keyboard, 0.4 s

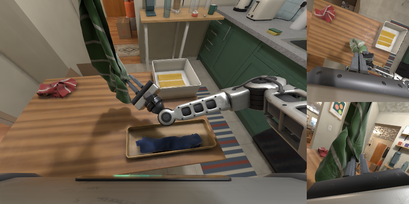R -94 283 315, -69 -23 69, 66 -58 47, 13. L -141 7 289, -10 97 22, 97 5 22, 2. Base. Head 0 54. Camera 1339, 0 81 58, 100 0 0

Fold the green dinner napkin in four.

R> a2 f1 x12 L> x2
